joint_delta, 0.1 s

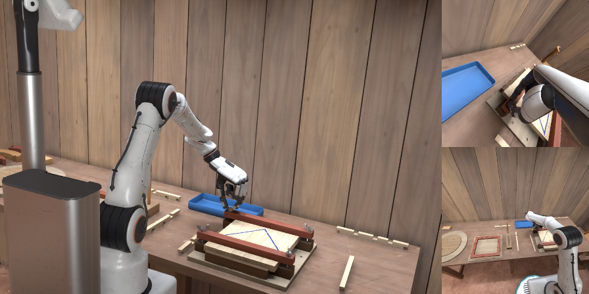R joints -7 28 94 -63 71 86, 685 -52 115, 0 0 -100, 26 -97 1, 6, tips 11 46 175, 25 85 178, 9 62 97, -14 58 86, -31 57 78. Torso joints 530. Base. Camera -825 -661 790, 88 39 -27, 42 -91 6

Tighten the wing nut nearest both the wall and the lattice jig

R506475536508440473499t511502501i497501500m500500503r500500503l501500503 B500500500
